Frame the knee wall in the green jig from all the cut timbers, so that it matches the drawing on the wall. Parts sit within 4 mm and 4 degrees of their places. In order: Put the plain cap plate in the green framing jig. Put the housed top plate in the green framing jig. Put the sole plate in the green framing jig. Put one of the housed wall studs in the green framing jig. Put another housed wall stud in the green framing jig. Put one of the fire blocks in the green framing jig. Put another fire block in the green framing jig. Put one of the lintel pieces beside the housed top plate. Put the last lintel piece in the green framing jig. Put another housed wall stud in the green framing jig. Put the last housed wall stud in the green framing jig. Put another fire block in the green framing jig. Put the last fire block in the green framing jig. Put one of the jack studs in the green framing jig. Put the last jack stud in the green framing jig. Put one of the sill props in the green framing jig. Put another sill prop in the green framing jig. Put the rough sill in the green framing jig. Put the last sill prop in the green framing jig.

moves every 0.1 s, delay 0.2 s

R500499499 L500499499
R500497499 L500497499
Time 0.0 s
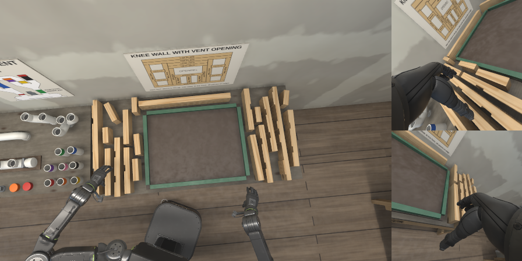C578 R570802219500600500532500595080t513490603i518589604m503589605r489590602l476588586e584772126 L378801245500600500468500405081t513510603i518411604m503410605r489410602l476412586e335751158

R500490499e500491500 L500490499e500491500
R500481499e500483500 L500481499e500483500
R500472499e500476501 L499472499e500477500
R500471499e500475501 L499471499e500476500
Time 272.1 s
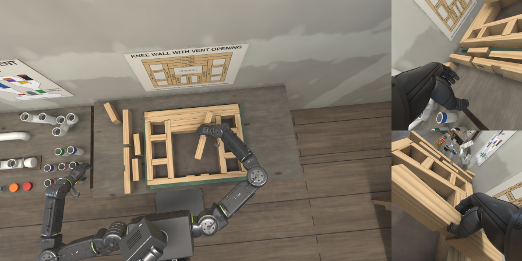C578 R509820308500600500403500524024t513520604i519556606m503556605r490556602l477556592e569757243 L345805251501600500464500407048t513491604i518430605m503431605r490430602l477428592e333768156

Rm500490496r501494498l500497500 B500518493
B501511496
hold
hold
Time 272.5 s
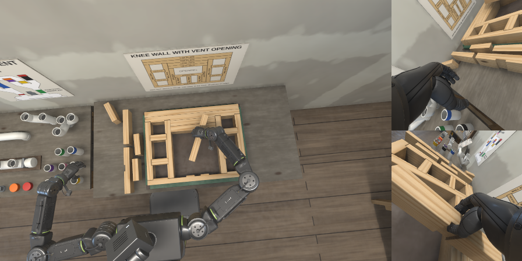C578 R503820305500600500404501527024t513520604i519556606m503556605r490556602l477555592e562757240 L338805253501600500461500408048t513491604i518430605m503431605r490430602l477428592e325768158

hold
hold
hold
Rr500495498l501497499
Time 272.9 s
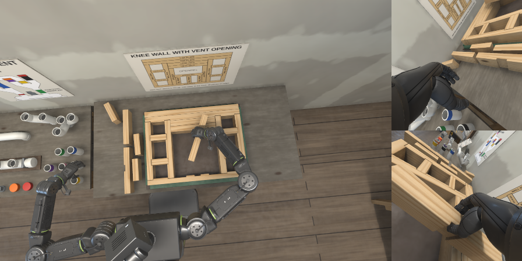C578 R504820305500600500404500527024t513519604i519556606m503556605r490556602l477555592e562757240 L338805253501600500461500408048t513491604i518430605m503431605r490430602l477428592e325768158

hold
hold
R495498494500498501500
R486497487500494502500
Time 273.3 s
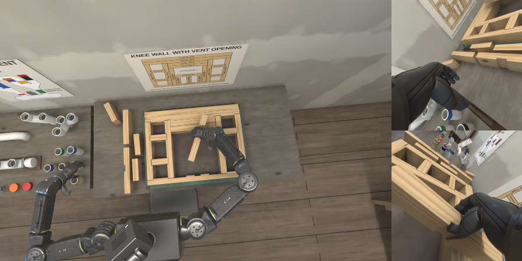C578 R503820305500600500404500527024t513519604i519556606m503556605r490556602l477555591e562757240 L338805253501600500461500408048t513491604i518430605m503431605r490430602l477428592e325768158

R474497477500489505500t502537483l501498500
R464496469499485507500
R457496464498483510500
R455497463497482512500e493508508
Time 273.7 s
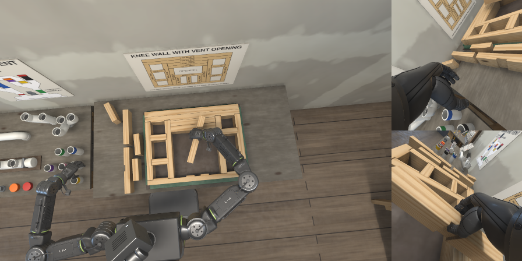C578 R499820302498600500402498521024t513520604i519556606m503556605r490556602l477555592e562757240 L338805253501600500461500408048t513491604i518430605m503431605r490430602l477428592e325768158

R456497465496482514500e492509510
R460497468495484514500
R469497475496488512500
R478498482497492508500
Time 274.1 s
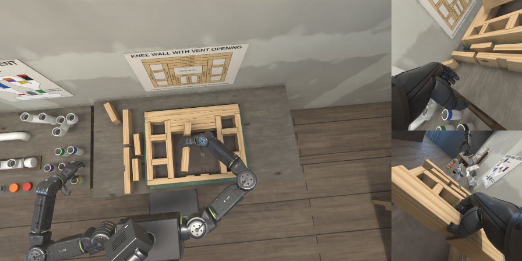C578 R483819290486599495401486500024t513520604i519556606m503556605r490556602l478555592e561760242 L338805253501600500461500408048t513491604i518430605m503431605r490430602l477428592e325769158

R488498490498495505500
hold
hold
hold
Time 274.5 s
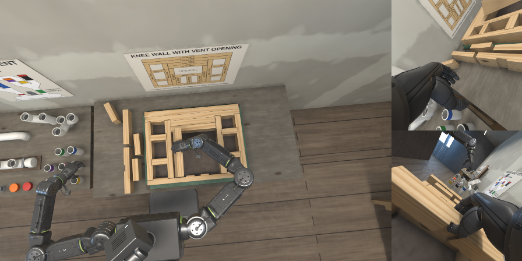C578 R474819283476596489404474489024t513520604i519556606m503556605r490556602l478555592e559763244 L338805253501600500461500408048t513491604i518430605m503431605r490430602l477428592e325769158

hold
R501503498499500500500
R501507498
R501510499498500501500
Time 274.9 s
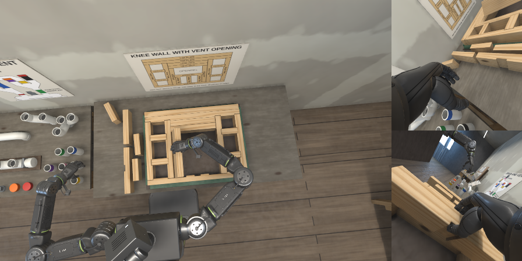C578 R474819282475596488404474489024t513519604i519556606m503556605r490556602l478555592e558764244 L338805253501600500461500408048t513491604i518430605m503431605r490430602l477428592e325769158

R501510500
R502510500498500501500i497479492r501496499l499498500
R502510500
R501507502
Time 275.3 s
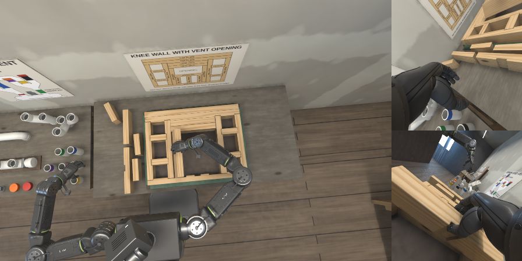C578 R474823283474596486404473489024t513519604i519556606m503556605r490556602l478555592e558766245 L338805253501600500461500408048t513491604i518430605m503431605r490430602l477428592e325769158

R500503503t503537483l501497499
R500500504
R500499504
R500501502501500501500
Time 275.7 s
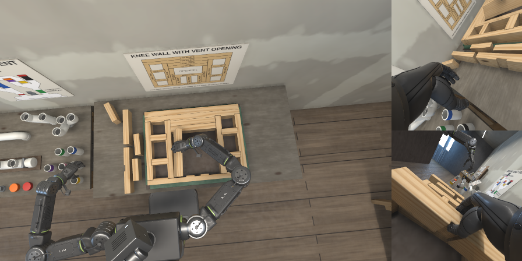C578 R474826283474595485404472490024t513520604i516556606m503556605r491556602l477554592e557768245 L338805253501600500461500408048t513491604i518430605m503431605r490430602l477428592e325769158

R500504500502500501500l500499500e499500501
R500505497503500501500
R501506497504500500500
R501507497504500500500
